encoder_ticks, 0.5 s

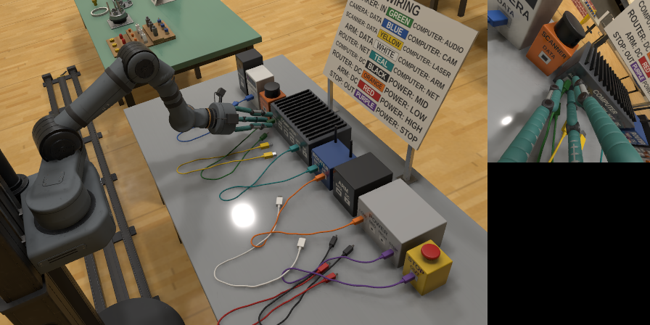R joints -74 67 59 110 26 -64 105, 713 194 54, 91 -1 -42, 42 0 91, 25. Torso joints 704. Base. Camera 241 -908 963, 23 70 -67, 90 -42 -12
1202,2811,2720,3296,2342,1324,3246,25,704,0,0,2048

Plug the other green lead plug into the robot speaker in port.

1191,2906,2653,3429,2195,1244,3301,25,704,0,0,2048
